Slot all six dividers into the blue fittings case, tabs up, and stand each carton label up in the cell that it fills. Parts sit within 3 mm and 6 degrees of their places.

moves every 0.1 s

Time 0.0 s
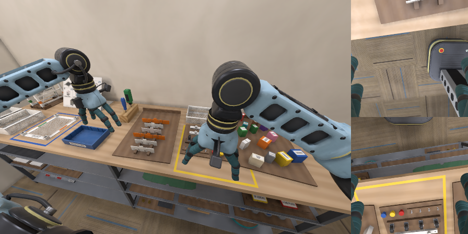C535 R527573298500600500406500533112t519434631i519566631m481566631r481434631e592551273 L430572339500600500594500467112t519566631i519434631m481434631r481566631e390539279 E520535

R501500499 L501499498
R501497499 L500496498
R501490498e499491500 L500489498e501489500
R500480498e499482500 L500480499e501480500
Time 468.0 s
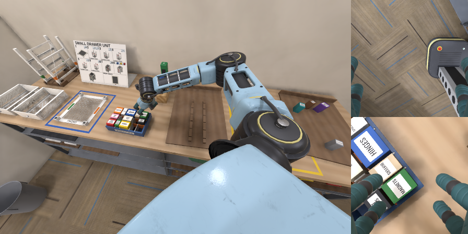C553 R464626362475591533579500561059t519462631i519538631m481537631r481463631e550556342 L370564220500600500574500567112t519566631i519434631m481434631r481566631e404532155 E459553

R583500528495537496500
R583500528495536497500
R583500529495537497500
R583500529495537498500
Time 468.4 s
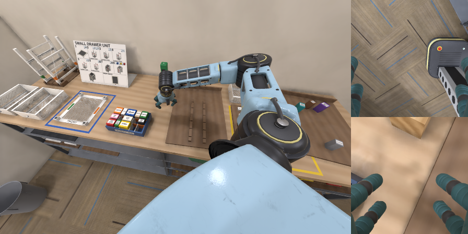C553 R488626370489593535596500528059t519462631i519538631m481537631r481463631e567555339 L370564220500600500574500567112t519566631i519434631m481434631r481566631e404532155 E459553

R583500529495537498500
R583500529495537499500
R583500529495537499500
R583500529496536500500
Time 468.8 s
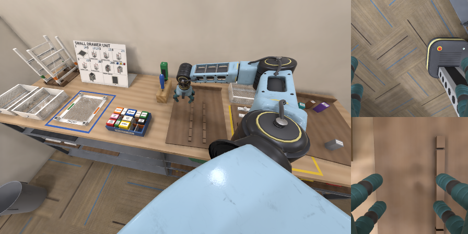C553 R519626382506595529598500481059t519462631i519538631m481537631r481463631e580554332 L370564220500600500574500567112t519566631i519434631m481434631r481566631e404532155 E459553

R583500529496536501500
R583500529496536501500
R583499529496537502500
R583499529496537502500
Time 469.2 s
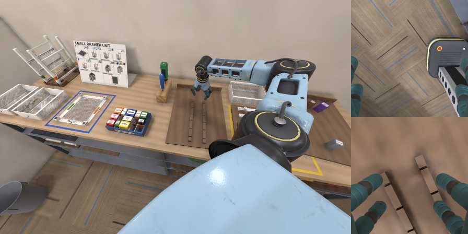C553 R547626392514597520581500442059t519462631i519538631m481537631r481463631e588554327 L370564220500600500574500567112t519566631i519434631m481434631r481566631e404532155 E459553

R583499529497536502500
R582499528498535503500
R580500527498535503500
R571499524499531502500
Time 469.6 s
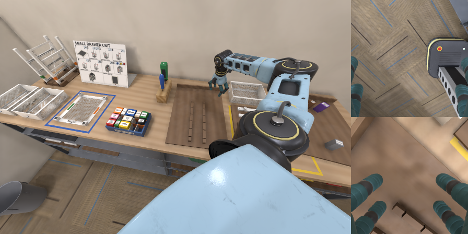C553 R574626402516598509551500414059t519462631i519538631m481537631r481463631e589553326 L370564220500600500574500567112t519566631i519434631m481434631r481566631e404532155 E459553

R555499519500524502500
R537499512500516501500
hold
hold
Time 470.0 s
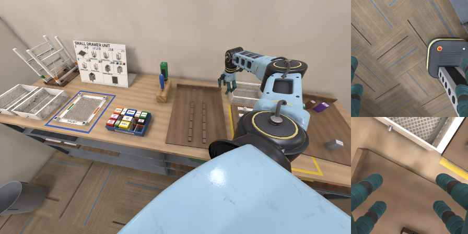C553 R586626406516599505534500406059t519462631i519538631m481537631r481463631e585555328 L370564220500600500574500567112t519566631i519434631m481434631r481566631e404532155 E459553

R502499500501501499500
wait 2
R500500499
hold
R499500498
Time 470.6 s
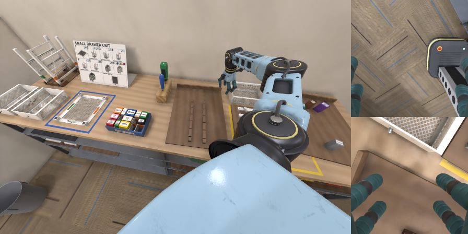C553 R586627406516598506534500406059t519462631i519538631m481537631r481463631e585555329 L370564220500600500574500567112t519566631i519434631m481434631r481566631e404532155 E459553

R499500498
R499500498
hold
hold
hold
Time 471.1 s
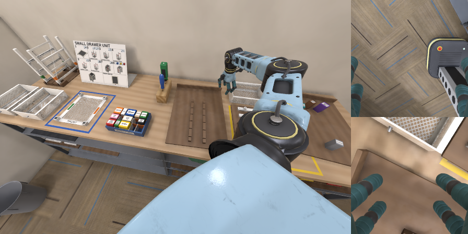C553 R586627406516598506534500406059t519462631i519538631m481537631r481463631e585555328 L370564220500600500574500567112t519566631i519434631m481434631r481566631e404532155 E459553

B498498500
B493494500
B487489500
B482485500
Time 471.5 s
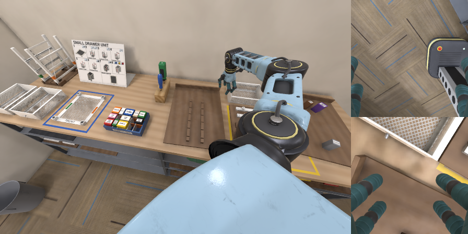C553 R587626406517598506534500406059t519462631i519538631m481537631r481463631e586555328 L371565220501600500574499567112t519566631i519434631m481434631r481566631e404532155 E459553

B476481500
B471477500
B467472500
B463469499
